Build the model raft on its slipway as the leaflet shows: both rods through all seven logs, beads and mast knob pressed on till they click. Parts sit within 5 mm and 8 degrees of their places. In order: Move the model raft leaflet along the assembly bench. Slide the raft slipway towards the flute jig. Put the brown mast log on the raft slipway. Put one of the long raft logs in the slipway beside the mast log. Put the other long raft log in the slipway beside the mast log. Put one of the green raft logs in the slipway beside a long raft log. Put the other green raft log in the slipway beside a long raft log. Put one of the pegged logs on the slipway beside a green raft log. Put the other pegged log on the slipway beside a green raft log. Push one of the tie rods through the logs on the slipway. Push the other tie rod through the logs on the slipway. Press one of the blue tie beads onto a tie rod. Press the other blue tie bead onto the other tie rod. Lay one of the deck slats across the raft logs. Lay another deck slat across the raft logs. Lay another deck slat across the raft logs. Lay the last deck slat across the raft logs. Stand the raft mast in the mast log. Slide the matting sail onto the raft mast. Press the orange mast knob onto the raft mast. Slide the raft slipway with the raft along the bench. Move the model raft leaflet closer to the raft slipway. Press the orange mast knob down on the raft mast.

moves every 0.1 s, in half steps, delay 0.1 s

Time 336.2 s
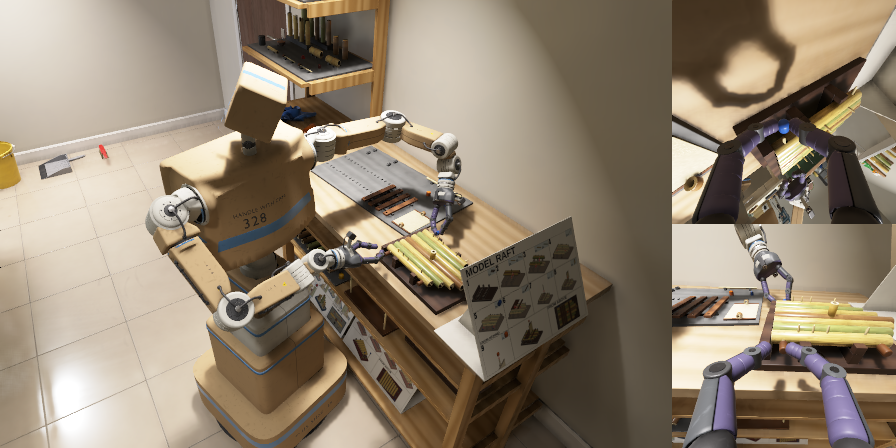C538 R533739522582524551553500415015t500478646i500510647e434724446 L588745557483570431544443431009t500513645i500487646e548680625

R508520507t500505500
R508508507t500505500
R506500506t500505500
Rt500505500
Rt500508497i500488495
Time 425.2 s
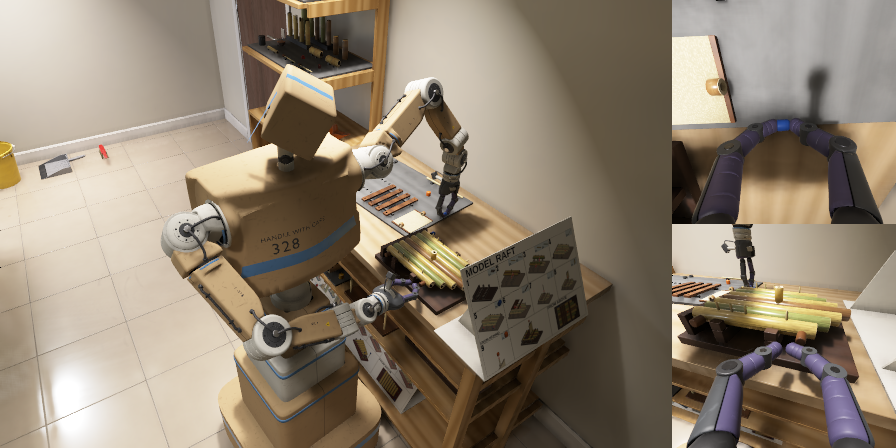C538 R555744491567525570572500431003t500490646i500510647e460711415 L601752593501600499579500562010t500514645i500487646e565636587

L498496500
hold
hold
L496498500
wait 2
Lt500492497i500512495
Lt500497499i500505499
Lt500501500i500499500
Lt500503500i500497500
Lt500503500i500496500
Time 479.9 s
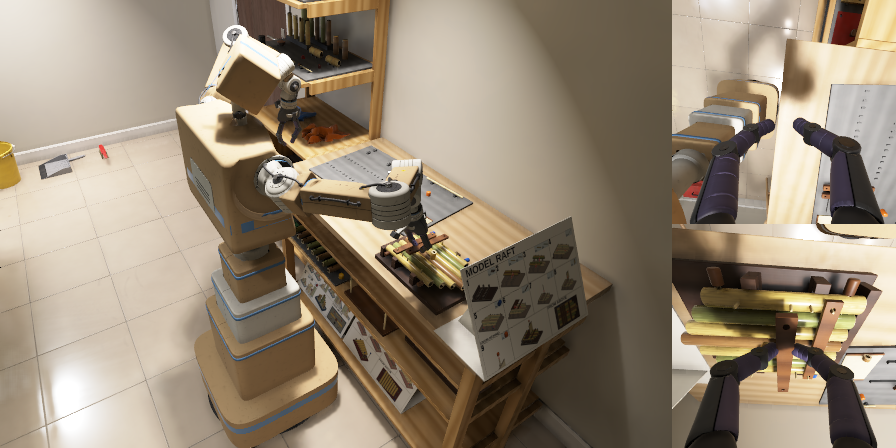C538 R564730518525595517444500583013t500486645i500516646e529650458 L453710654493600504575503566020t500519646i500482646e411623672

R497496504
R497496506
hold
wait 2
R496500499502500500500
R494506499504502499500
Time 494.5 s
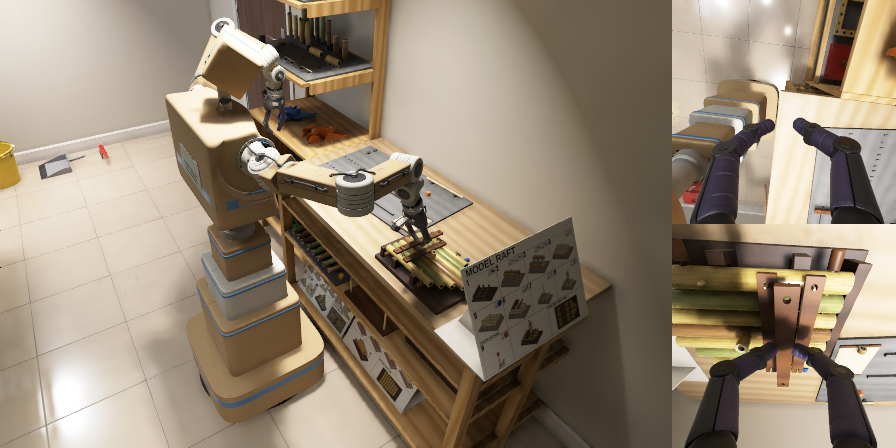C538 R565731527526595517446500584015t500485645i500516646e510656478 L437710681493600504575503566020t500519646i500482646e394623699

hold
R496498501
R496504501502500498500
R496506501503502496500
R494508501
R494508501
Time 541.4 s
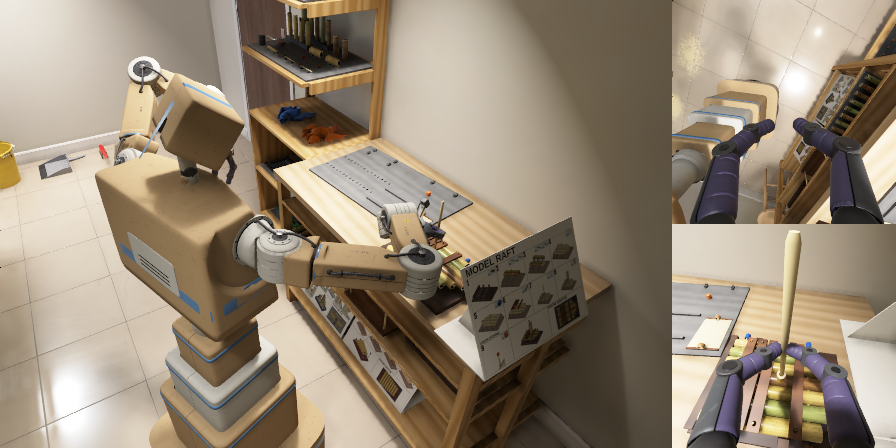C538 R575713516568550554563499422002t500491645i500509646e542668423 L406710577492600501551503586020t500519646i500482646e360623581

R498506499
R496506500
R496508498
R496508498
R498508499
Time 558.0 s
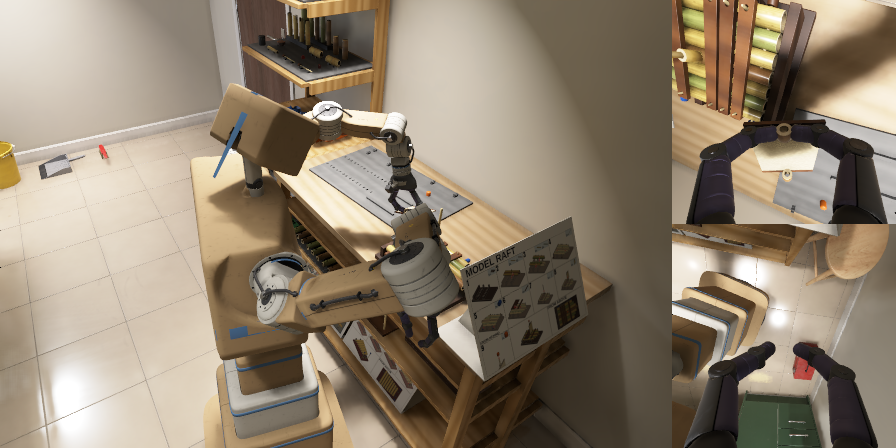C538 R545710415498600493563496423020t500482646i500518647e529622371 L559727556519596481423527558010t500514629i500487629e492652572

L496474449458478501500e486522523
L498468453456478502500e486522523
L499462458456476502500
L498460462456476502500
L497452469455478504500
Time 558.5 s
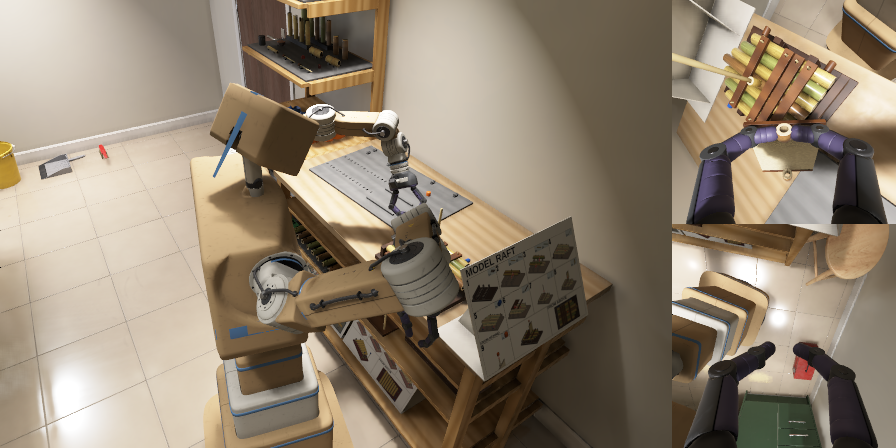C538 R545710415498600493563496423020t500482646i500518647e529622371 L560718542526581447412543522010t500514629i500487629e485658582

L497448477456480505500
L497442483456478505500
L496438490456478505500
L494436497456480505500
L493430504453480505500
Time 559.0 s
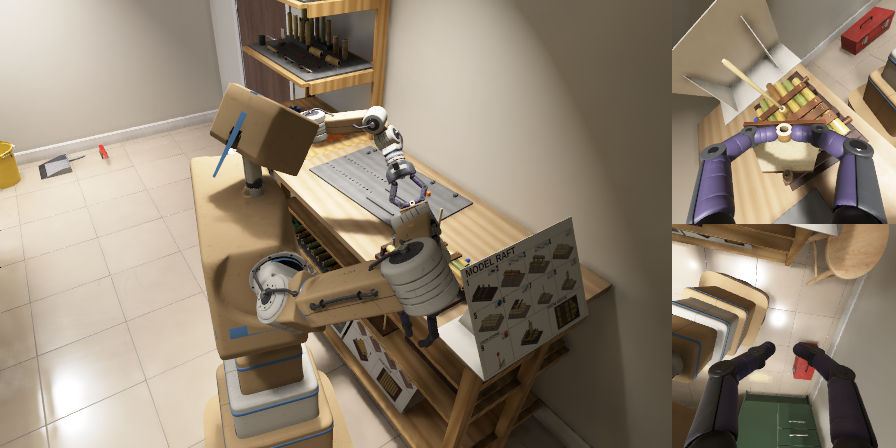C538 R544710415498600493563496423020t500482646i500518647e529622371 L560704538535560428409541490010t500514629i500487629e480663587

L489428512455482506500
L486424520456482505500
L484420529455484504500
L478416537453484505500
L473414543453484505500
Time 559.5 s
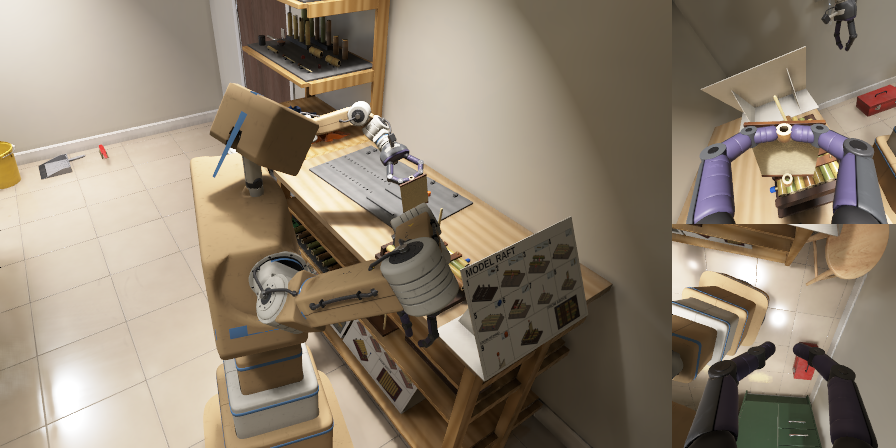C538 R544710415498600493563496423020t500482646i500518647e529622371 L557684543546529416412525461010t500514629i500487629e470671594

L467414549455486504500
L466420550459490502500e456520514
L467426546462490502500e459520513
L474444533472494501500
L481460523480496500500
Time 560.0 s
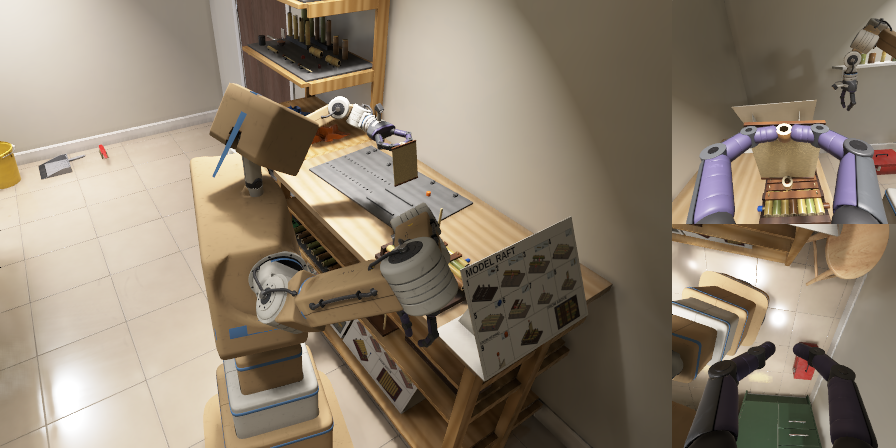C538 R544710415498600493563496423020t500482646i500518647e529622371 L549662556555500416416504445010t500514629i500487629e457677599

L490478510
L496492501
L497496497499500499500
hold
hold
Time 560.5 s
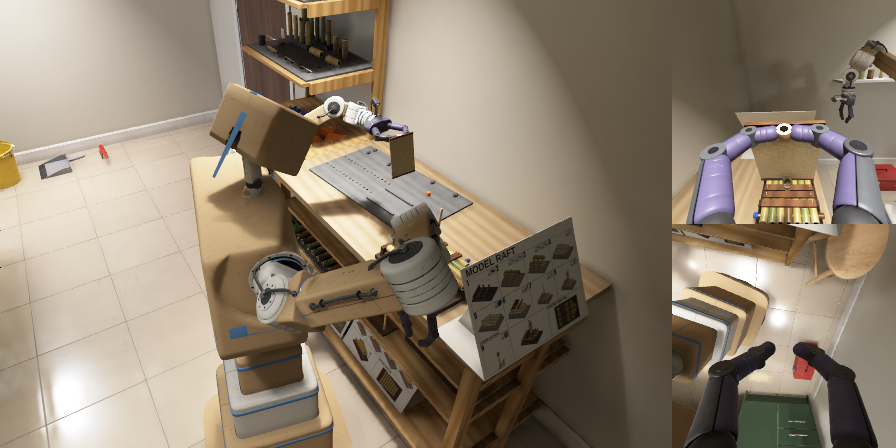C538 R544710415498600493563496423020t500482646i500518647e529622371 L548659559556495417417500444010t500514629i500487629e454679599

hold
hold
L500498494
hold
hold
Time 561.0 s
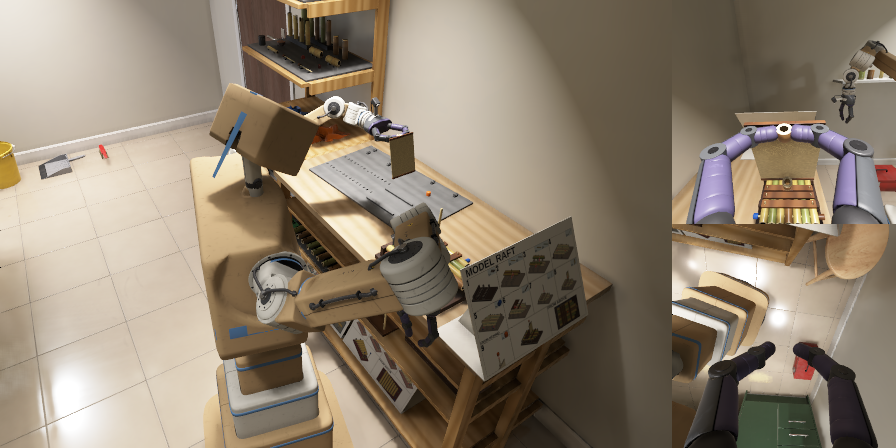C538 R544710415498600493563496423020t500482646i500518647e529622371 L548659559556495417417500444010t500514629i500487629e454679599

hold
B501497500
B504486500
L500496494 B508472499
B511460499
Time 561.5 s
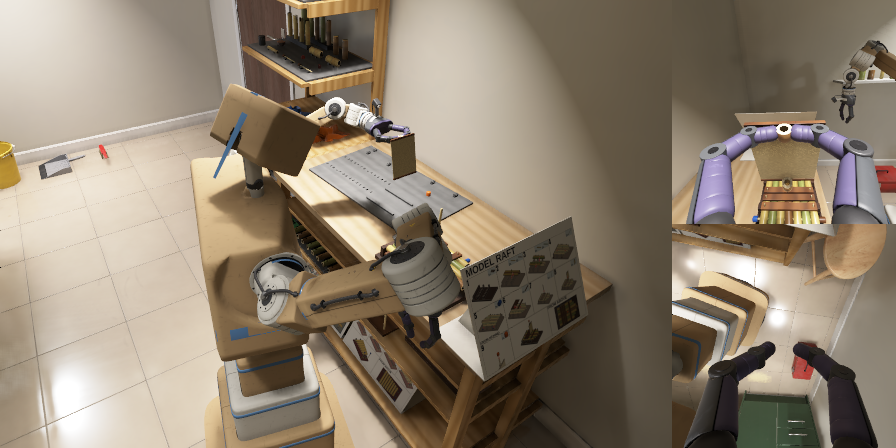C538 R547710411499600492563495423020t500482646i500518647e532622366 L551659554556494417417500444010t500514629i500487629e458679594

B514451499
B516446498
B516443498
B515446499
B513454499
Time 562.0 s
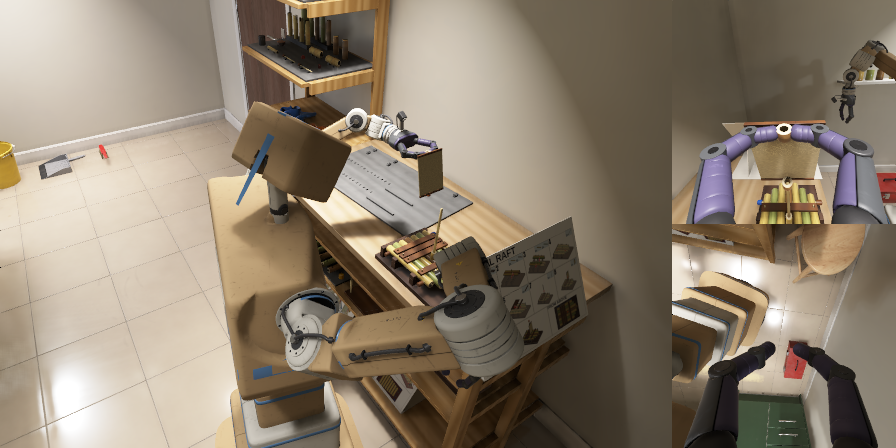C538 R564710385498600493563496422020t500482646i500518647e548622341 L568659528556495417417500444010t500514629i500487629e475679570

B510466499
B506481499
hold
hold
hold
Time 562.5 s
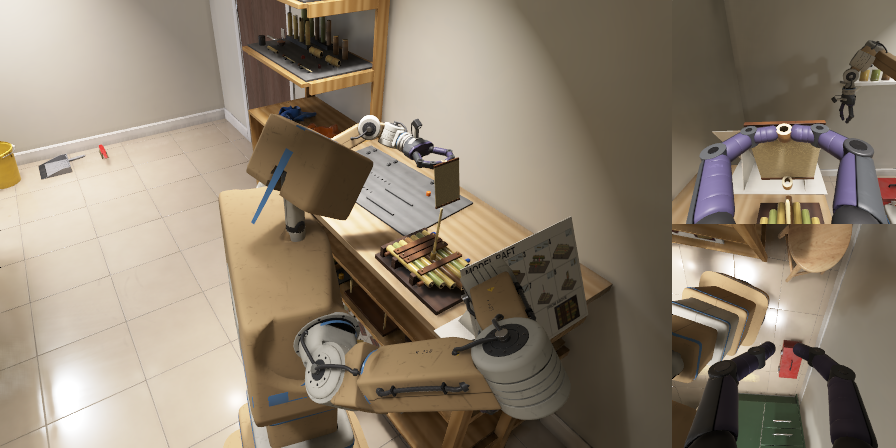C538 R569710377498600493562496422020t500482646i500518647e553622333 L574659520555495417417500445010t500514629i500487629e480679562

hold
hold
hold
hold
hold
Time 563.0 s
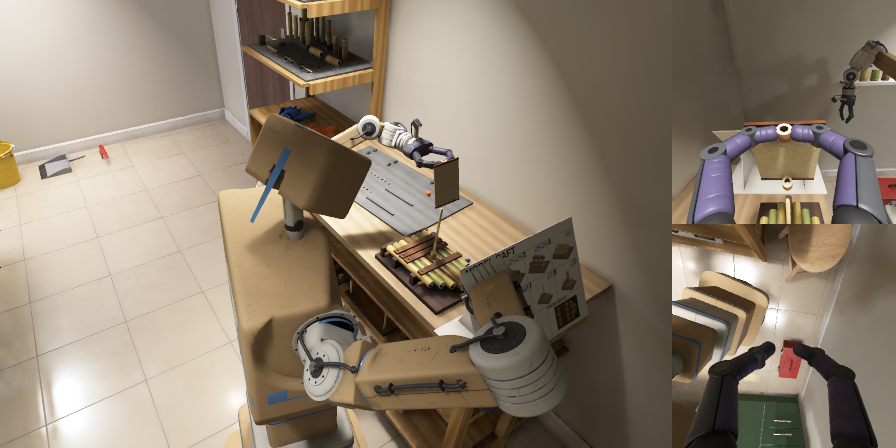C538 R569710377498600493562496422020t500482646i500518647e553622333 L574659520555495417417500445010t500514629i500487629e480679561

L496500499
L496504502499500499500
L494506503t500490495i500519488
L493506504499500499500
L493506504499500499500
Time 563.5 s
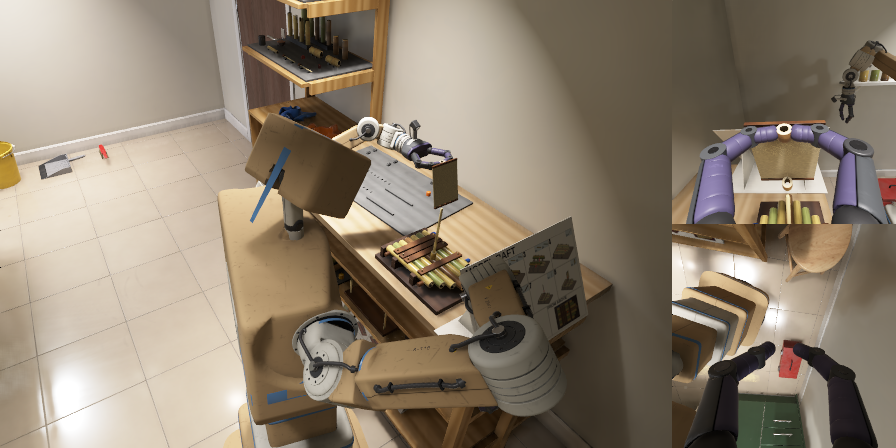C538 R569710377498600493562496422020t500482646i500518647e553622333 L573660521555494417417500445010t500514629i500487629e480680562

L494508503497500497500
L493506502
L493506502497500500500
L494506500
L497508500499498499500
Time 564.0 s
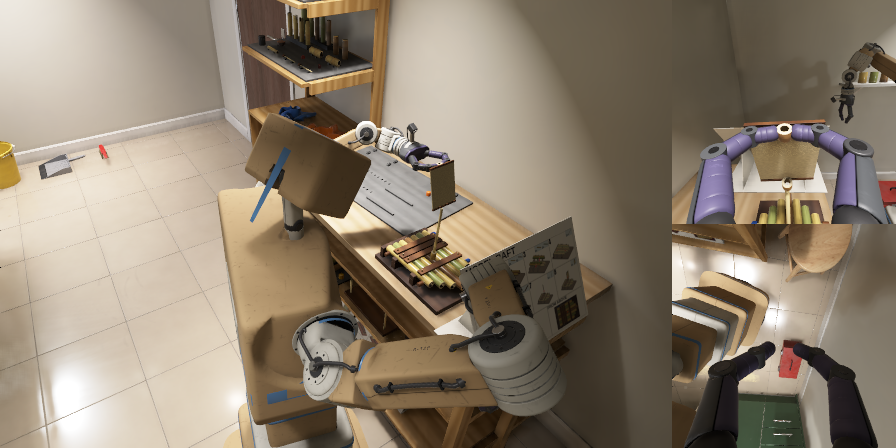C538 R569710377498600493562496422020t500482646i500518647e553622333 L572663523555491417417500445010t500514629i500488629e478682562

L498506496
L498506496
L500506494
L500506494
L498504496
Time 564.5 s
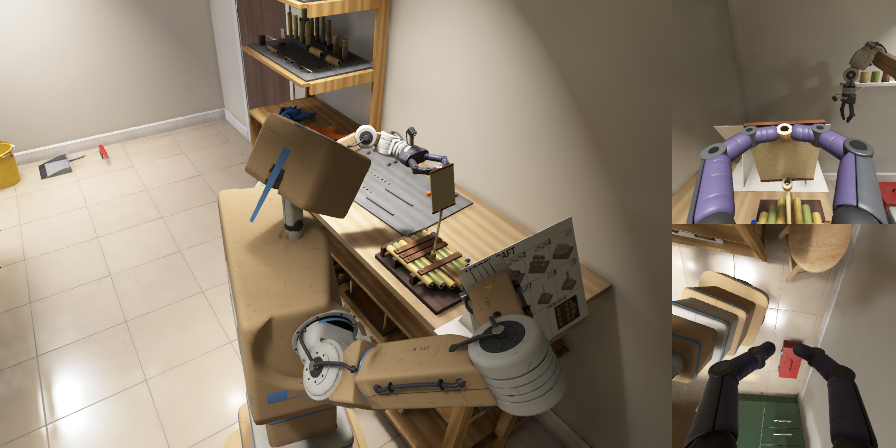C538 R569710377498600493562496422020t500482646i500518647e553622333 L573666523556490418417500444010t500514629i500488629e477684561

L498502496
hold
hold
L497496494
L501496490506502503500
L505494486513504507500
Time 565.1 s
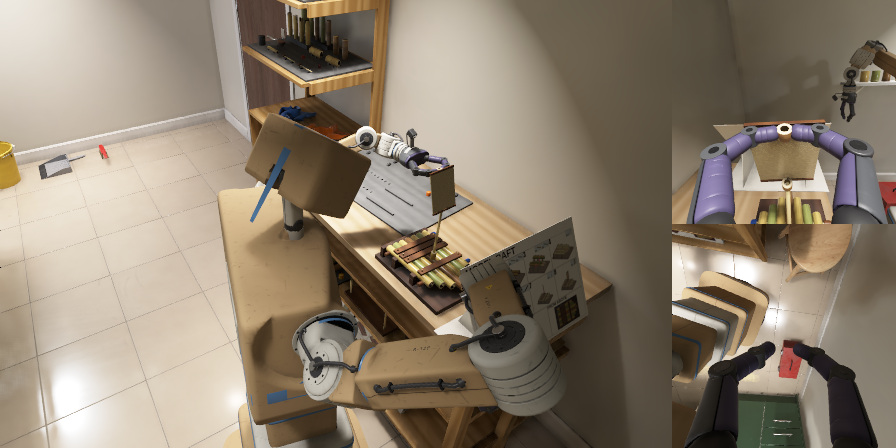C538 R569710377498600493562496422020t500482646i500518647e553622333 L573666523556490418417500444010t500514629i500488629e477684561

L509494479519504512500
L511496474522504515500
L512496473524502515500
L512500473524500515500
L509516479519500512500
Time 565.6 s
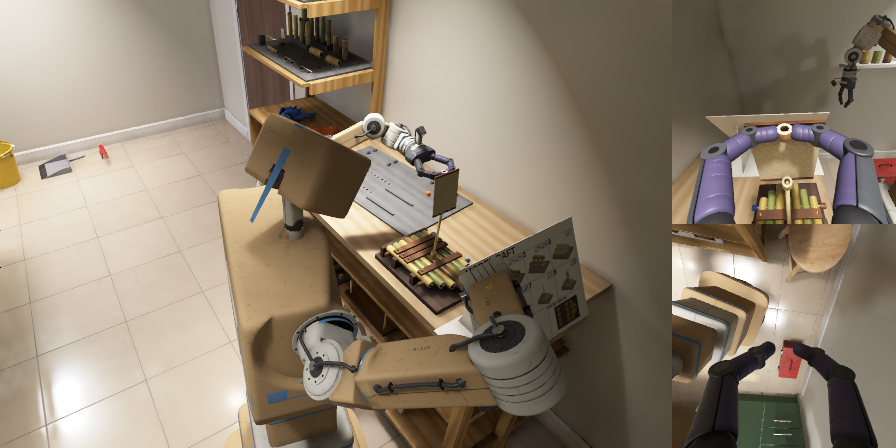C538 R569710377498600493562495422020t500482646i500518647e553622333 L576666518553509416415500447010t500514629i500488629e484674561

L507532484513500507500
L504546487509500505500
L504556487507500504500t500489494i500518489
L504560487506500503500
L504558487506500503500
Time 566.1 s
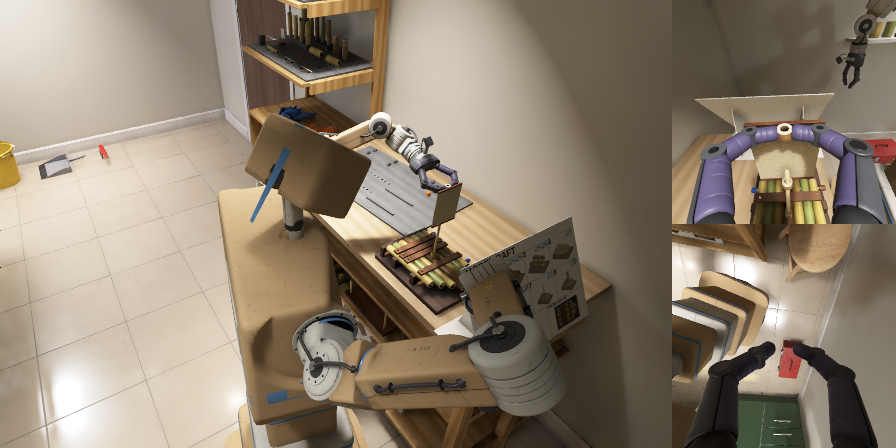C538 R569710377498600493563496422020t500482646i500518647e553622333 L578677514552523418415500447010t500514629i500488629e487673560

L503552489506500503500
L501540490
L500520494501498501500
L498506496
hold
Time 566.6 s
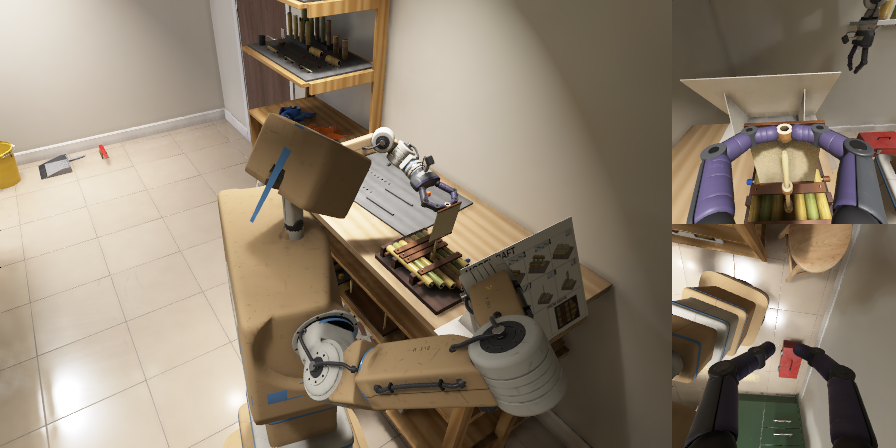C538 R569710377498600493562496422020t500482646i500518647e553622333 L579689512552527419416501446010t500514629i500488629e487678559

hold
L496502502496502499500
L493508507491502495500
L492510509490502493500
L490508507490502493500
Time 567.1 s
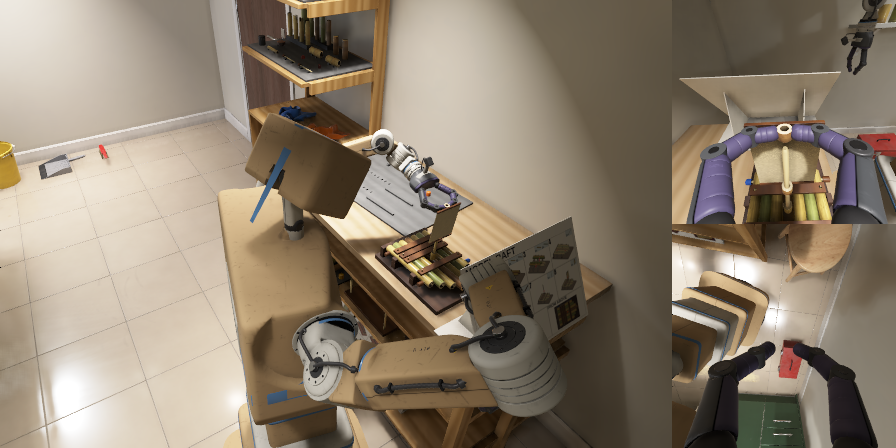C538 R569710377498600493562496422020t500482646i500518647e553622333 L579691512551524418415500447010t500514629i500488629e486679559

hold
L497500500
hold
hold
hold
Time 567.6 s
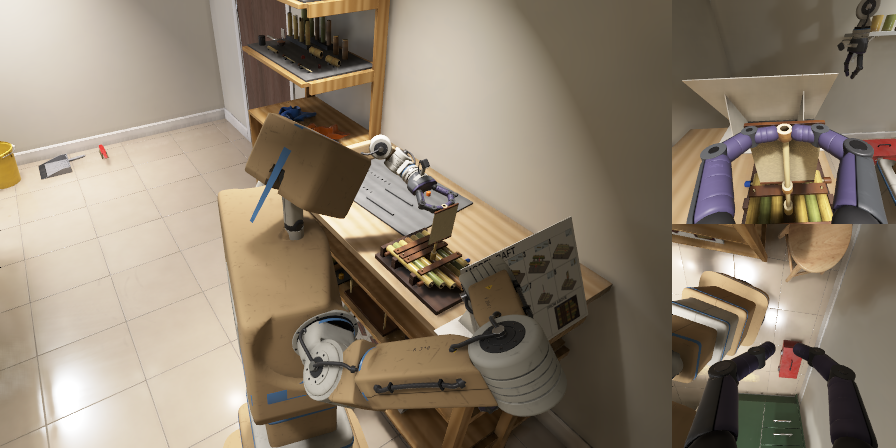C538 R569710377498600493562496422020t500482646i500518647e553622333 L578692514551518416415500448010t500514629i500488629e485682559

hold
L498498496
L497500494503500500500
L497502494
L497502497
L499502499
L499502499
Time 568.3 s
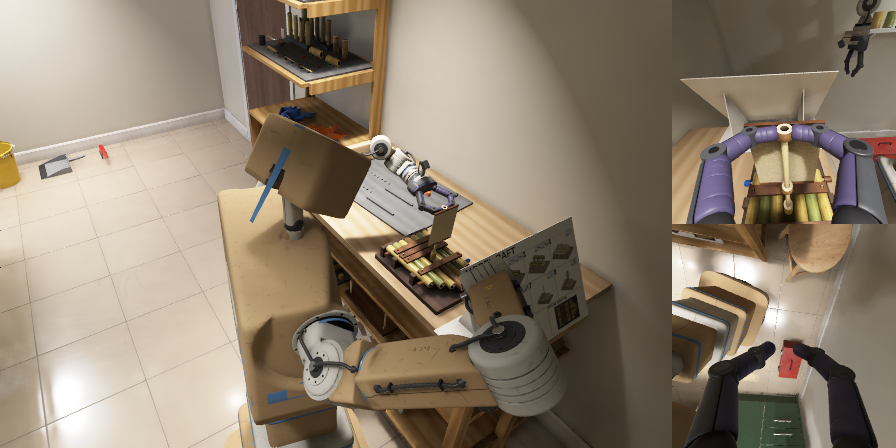C538 R569710377498600493562496422020t500482646i500518647e553622333 L578693514551519416415501448010t500514629i500488629e485682559

L497502497
L497502497
L497500497
hold
hold
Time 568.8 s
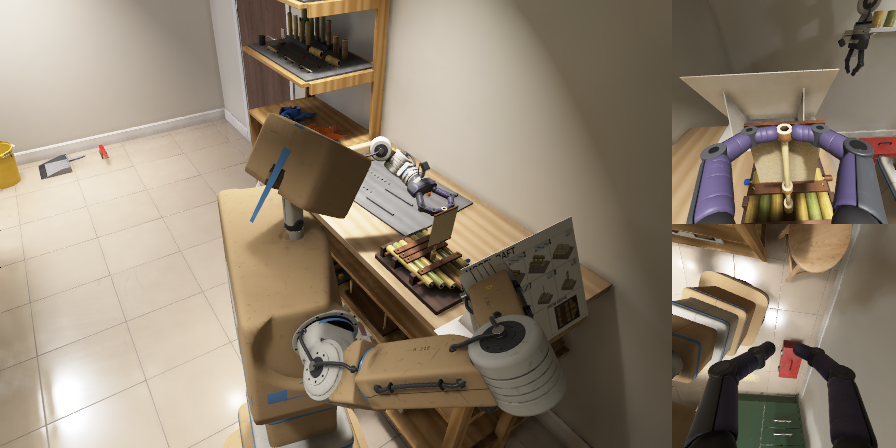C538 R569710377498600493562496422020t500482646i500518647e553622333 L578694514551519416415501448010t500514629i500488629e485682559

L497504497t500489493i500517490
L499510499
L497516500499500501500
L494520503497498500500
L493524504496498499500
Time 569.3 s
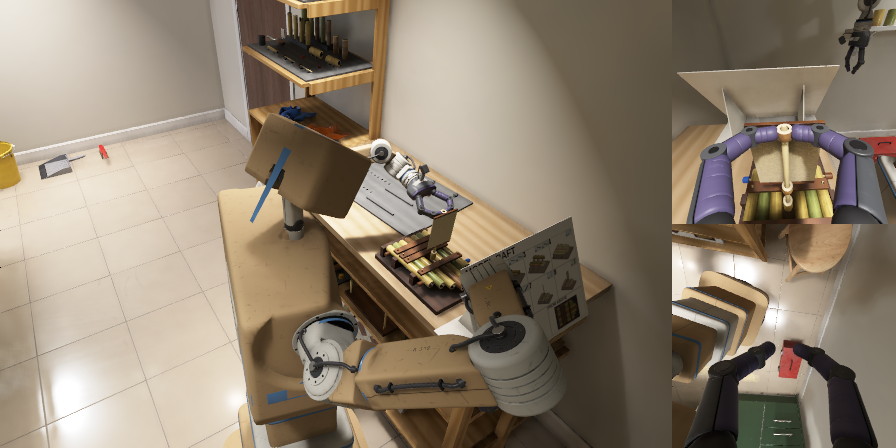C538 R569710377498600493562496422020t500482646i500518647e553622333 L578697514551519416415500448010t500514629i500488629e485683559

L493526504496500496500
L494524503
L496520502497500497500
L497512500
L497508497
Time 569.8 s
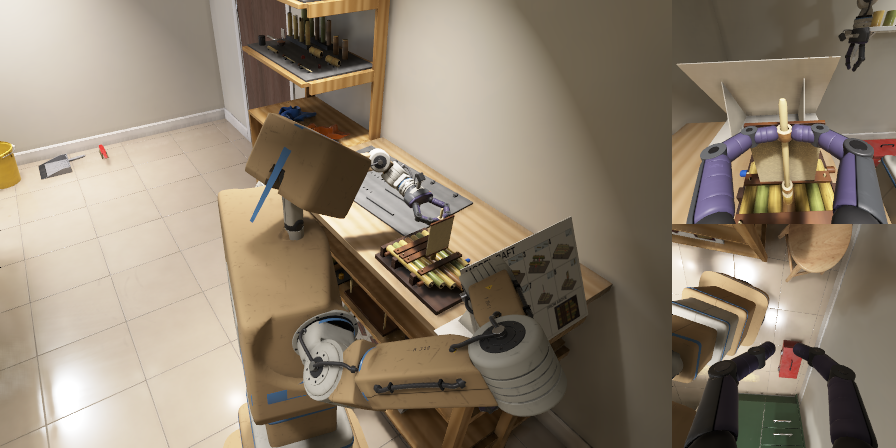C538 R569710377498600493562496422020t500482646i500518647e553622333 L577704516552515416415500447010t500514629i500488629e484687558

L497502497
hold
hold
Lt500494497i500509496
Lt500501500i500501500
Lt500502500i500498500
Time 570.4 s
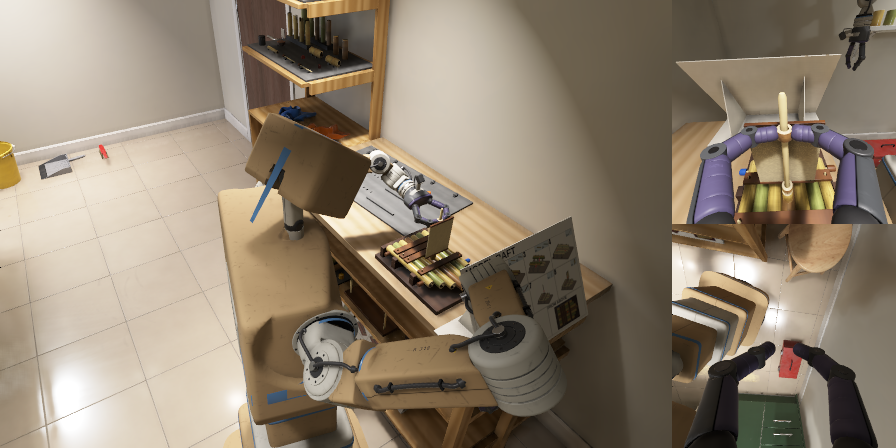C538 R569710377498600493562496422020t500482646i500518647e553622333 L577705515552515416415500447010t500514629i500487630e484687558

Lt500504500i500497500
Lt500507501i500492499
Lt500508501i500491500
Lt500504500i500494500
hold
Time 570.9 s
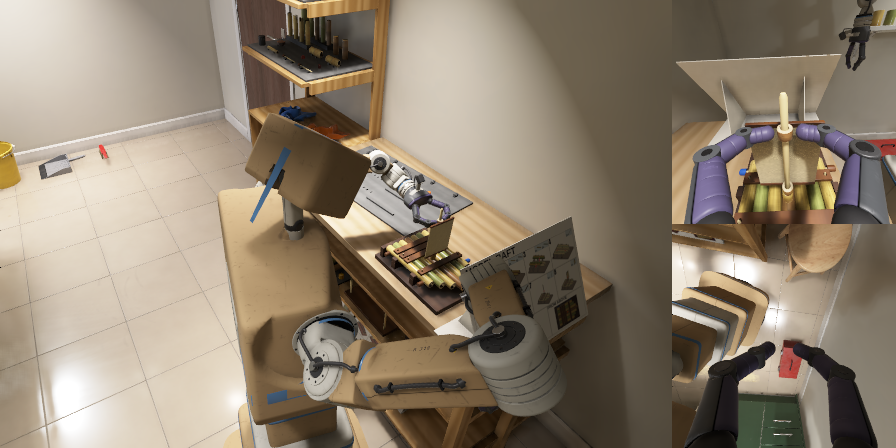C538 R569710377498600493562496422020t500482646i500518647e553622333 L577705516552515416415500447028t500523631i500479630e484687558

Li500500501
Lt500499500
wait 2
L493496504
L484496520
L474490536
L467478543e483470517
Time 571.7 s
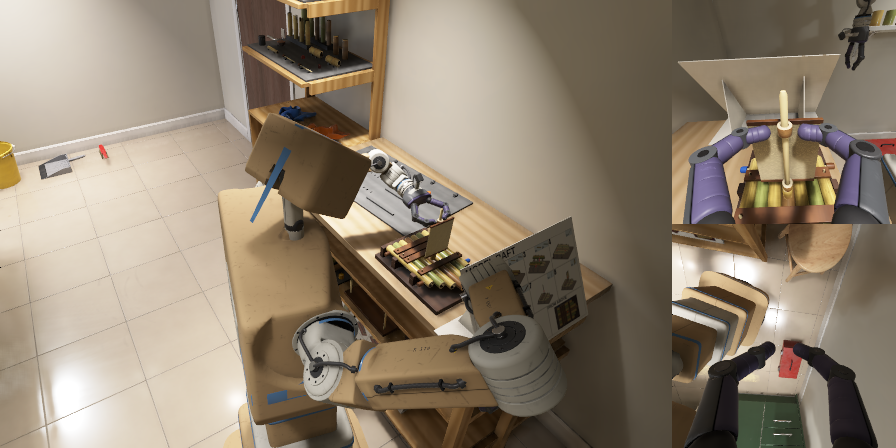C538 R569710377498600493562496422020t500482646i500518647e553622333 L575705519552515416415500447028t500522630i500478631e482686559

L460474539508506500500
L453478527523514502500
L451488511535522503500
L455496496543526505500
L456500486545528504500
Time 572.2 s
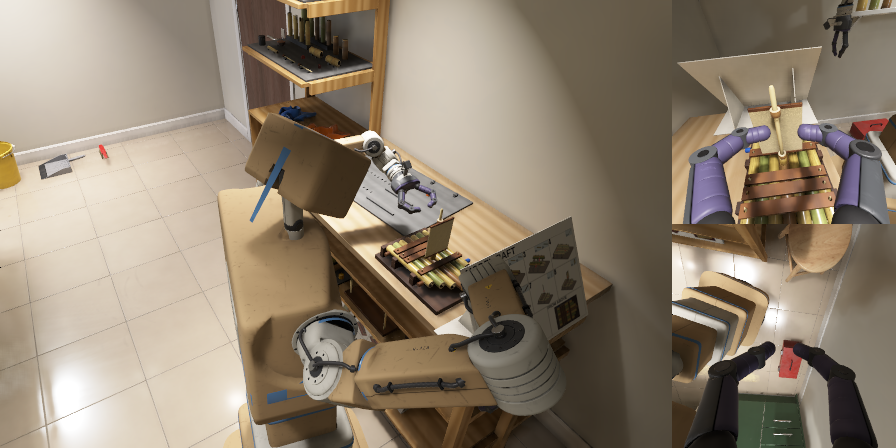C538 R569710377498600493562495422020t500482646i500518647e553622333 L565701527545527415411506455028t500522630i500478631e480674563

L456502480545528504500
L456504480547528506500e518438492
L457504481547528506500e515434490
L456504480547528506500e511434488
L457504479545528504500e511438486
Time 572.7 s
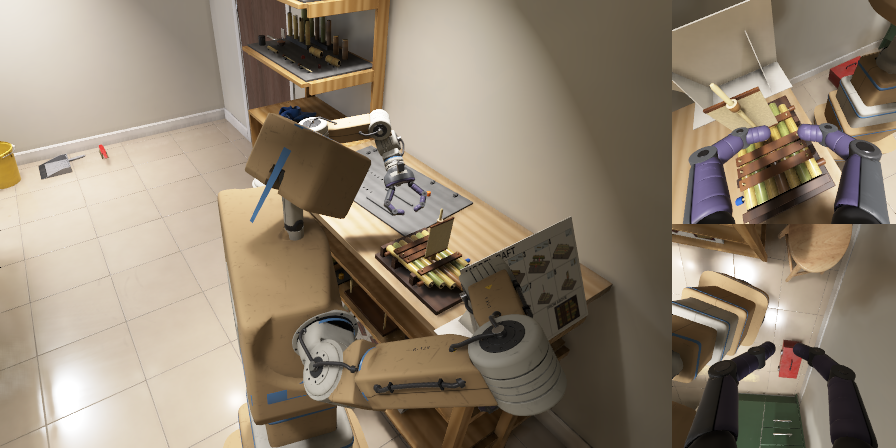C538 R569710377498600493563495422020t500482646i500518647e553622333 L552704524521565427402517486028t500522630i500478631e482654562

L458504480545528504500e511438483
L457504481545528504500e511438480
L457504481545528504500e514440477
L457506481545528504500e516438471
L457506481545526504500e518438467
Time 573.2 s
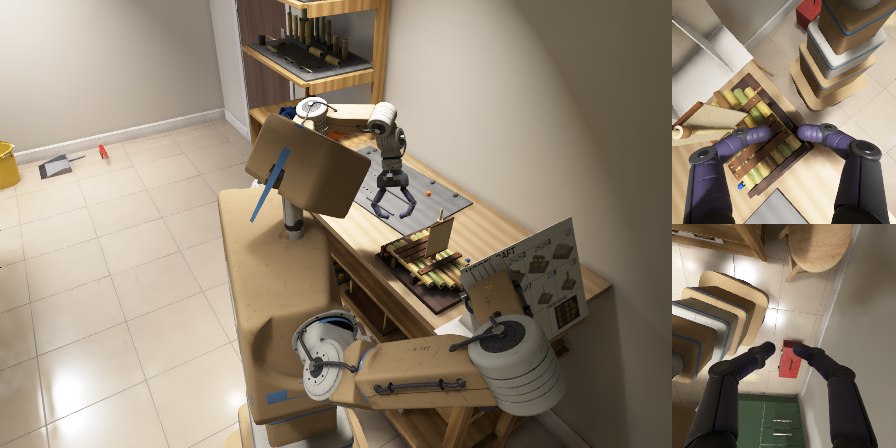C538 R569710377498600493562495422020t500482646i500518647e553622333 L542706520506588453402514515028t500522630i500478631e483642558

L456506480544526506500e520444464
L457506481543526505500e524448460
L461506483541524503500e526448455
L467504485534520502500e526458458
L473502488526516502500
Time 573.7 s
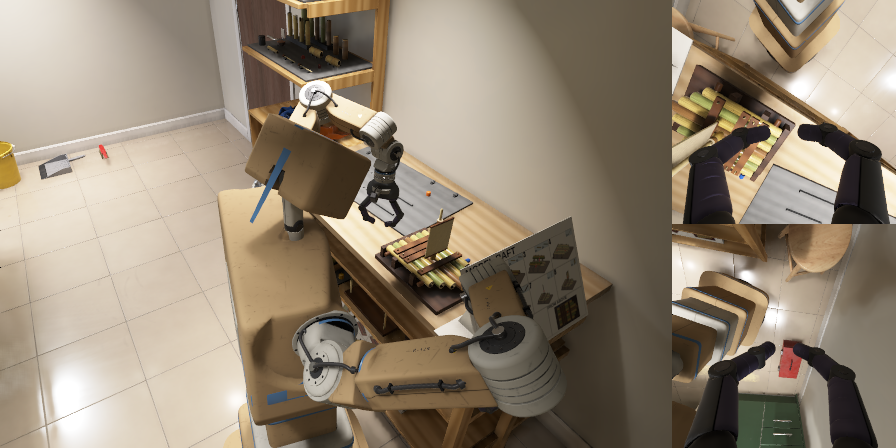C538 R569710377498600493562496422020t500482646i500518647e553622333 L531709517496600492408500540028t500522630i500478631e487627549

L483500492514510502500
L491500497506504503500
hold
hold
hold
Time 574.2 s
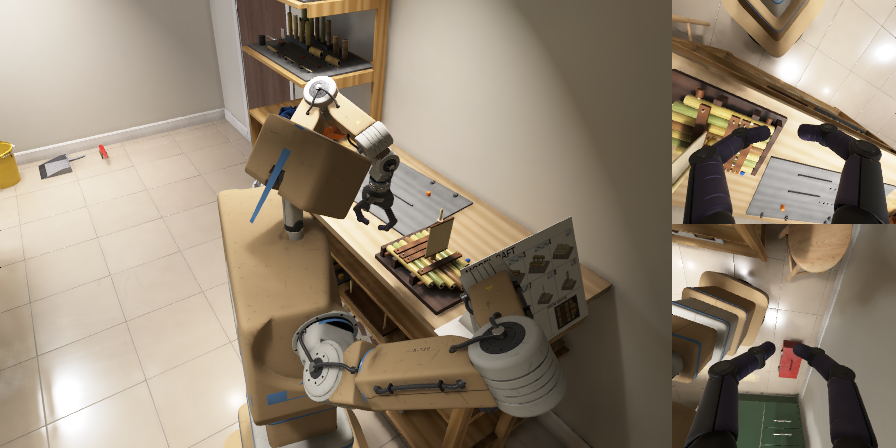C538 R569710377498600493563496422020t500482646i500518647e553622333 L527710516495600505412493547028t500522630i500478631e490623544

B500501501
B501506504
B502514507
B503523511
B504531516
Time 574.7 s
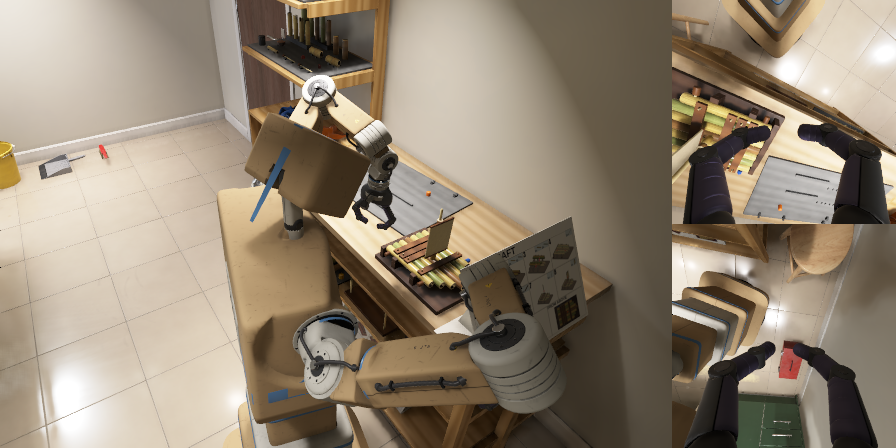C538 R569710380498600493563496423020t500482646i500518647e553622337 L526710518495600505412493546028t500522630i500478631e488623547

B505537520
B506543524
B507549527
B507556530
B507560531
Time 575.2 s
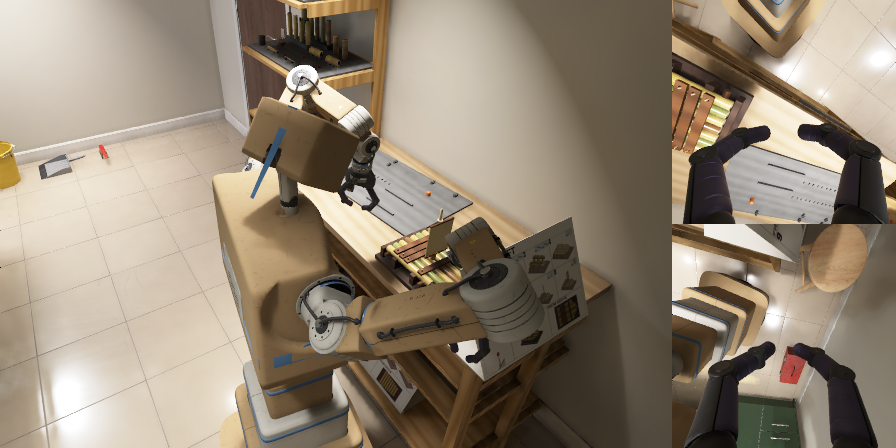C538 R568710409499600493569496428020t500482646i500518647e556622364 L514710544494600505408493539028t500522630i500478631e474623569

B508564534
B509568536
L497498500 B509570538
B508571538
B508572538
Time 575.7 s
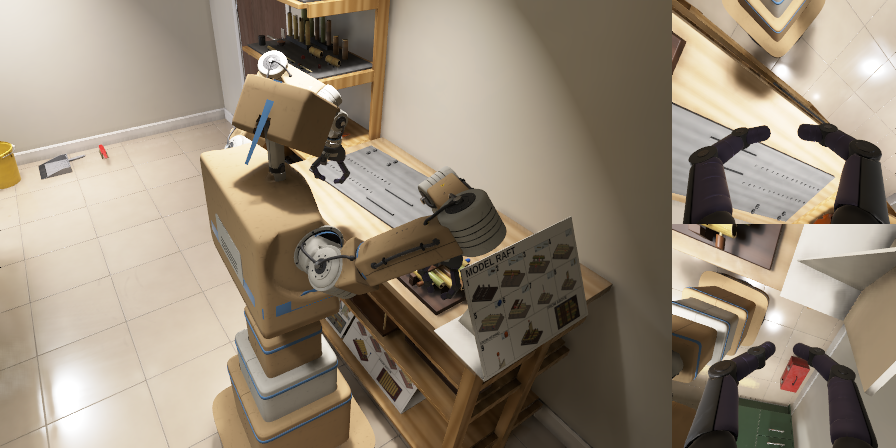C538 R561710461500600493579496439020t500482646i500518647e555622420 L489710587494600503404493525028t500522630i500478631e442623609

B508572538
B508571538
B508568536
B508566535
B508562533
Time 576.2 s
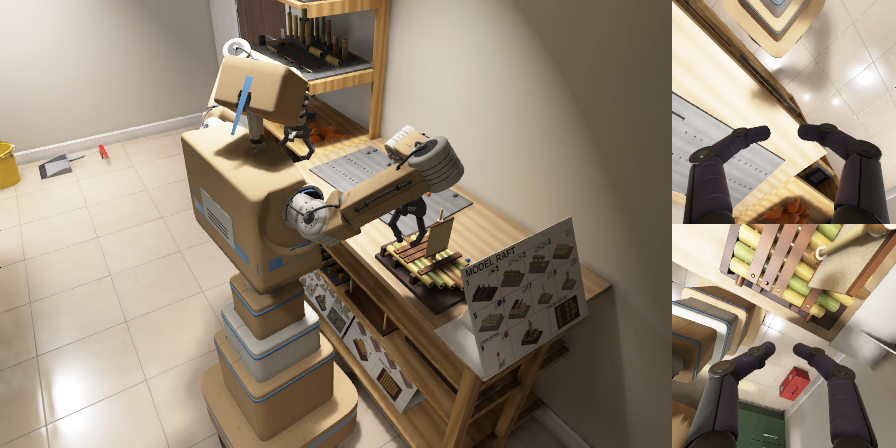C538 R548710505501600493586496449020t500482646i500518647e549622459 L460710621493600503401493513028t500522630i500478631e415623634

B507557531
B506552528
B506546524
B505540521
B504533518
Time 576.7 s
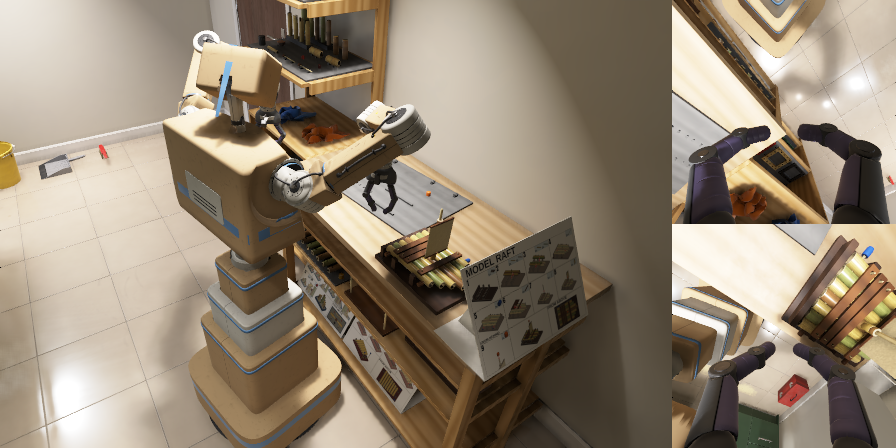C538 R532710543502600493591495459020t500482646i500518647e538622496 L433710648493600502400493502028t500522630i500478631e387623656

B504526514
B503517509
B501510505
hold
hold
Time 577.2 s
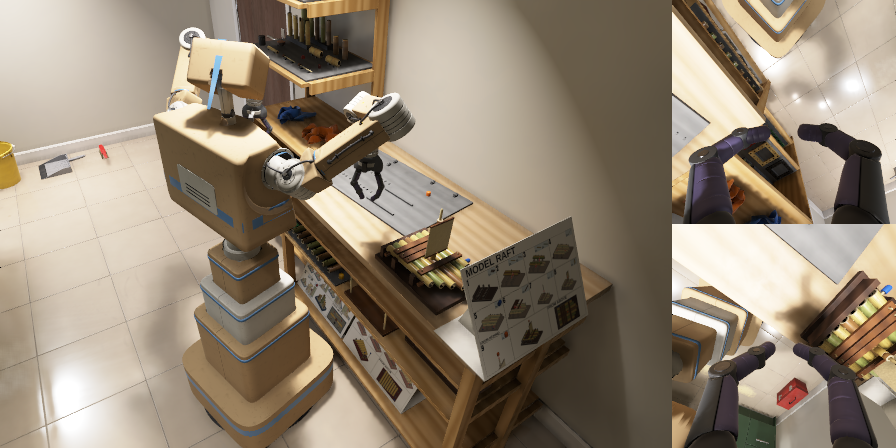C538 R525710558502600493593495463020t500482646i500518647e533622511 L420710658493600501400493497028t500522630i500478631e374623664

hold
hold
hold
hold
hold
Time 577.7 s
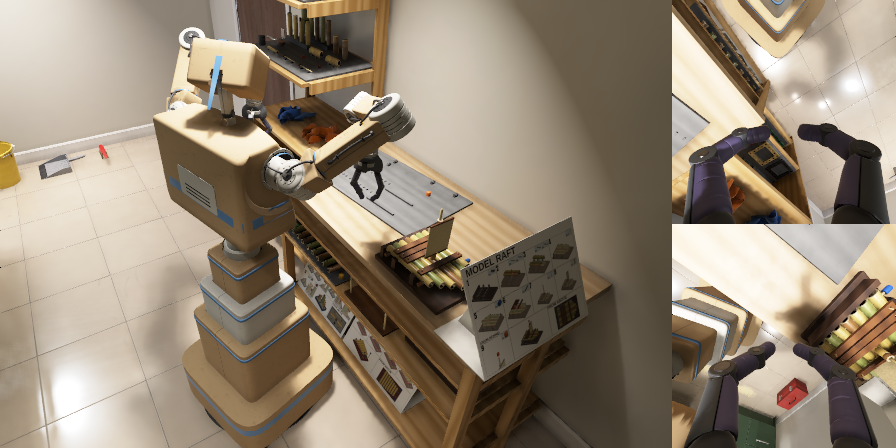C538 R525710557502600493593496463020t500482646i500518647e533622511 L420710658493600501400493497028t500522630i500478631e374623664

E493499
E472497
E439493
E406490
E382487
E374486
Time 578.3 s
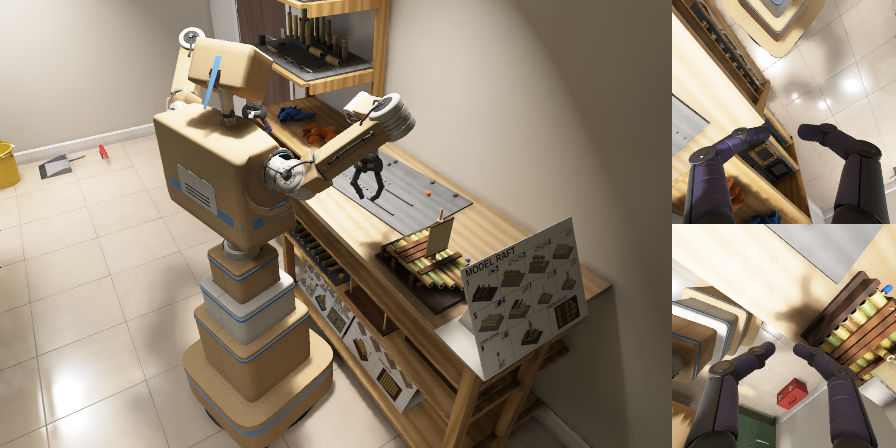C538 R525710557502600493593496463020t500482646i500518647e533622511 L420710658493600501400493497028t500522630i500478631e374623664

E383487
E406490
E441494
hold
hold
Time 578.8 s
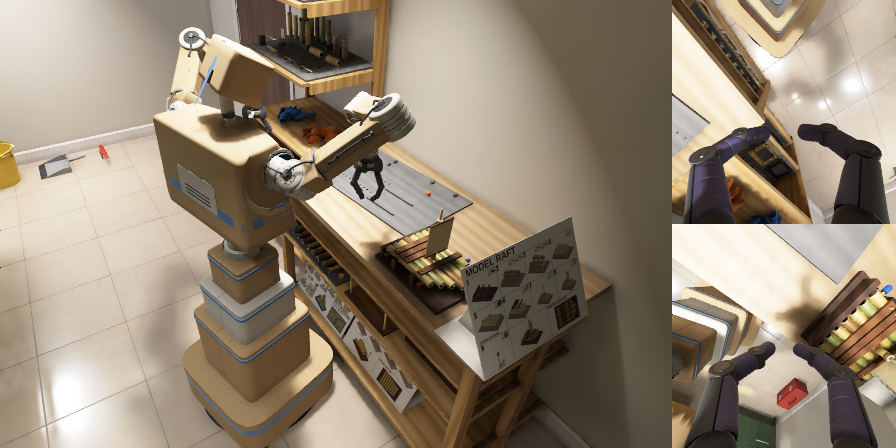C538 R525710557502600493593496463020t500482646i500518647e533622511 L420710657493600502400493497028t500522630i500478631e374623664

hold
hold
hold
hold
R514498516507504495500t500496500i500504500
R531498536517508488500
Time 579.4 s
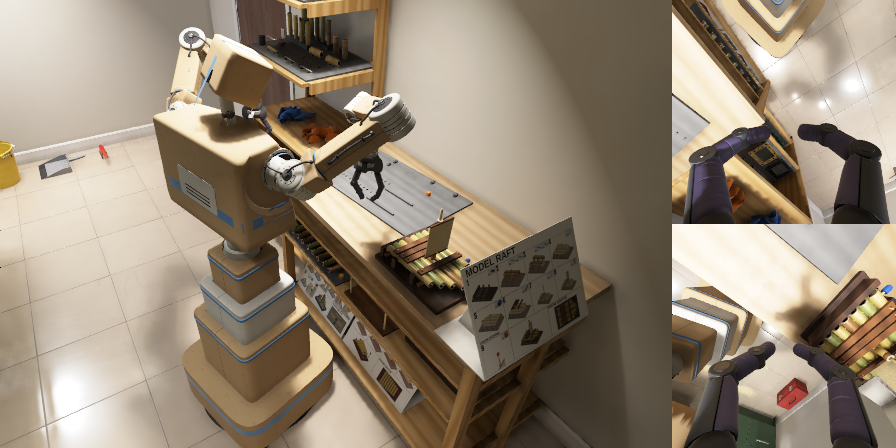C538 R525710558502600494593495463020t500482646i500518647e533622511 L420710658493600502400493497028t500522630i500478631e374623664

R549498554525512481500
R562498569533516474500
R570500580537520471500
R572500583539520470500e506514523
R574500584540520469500
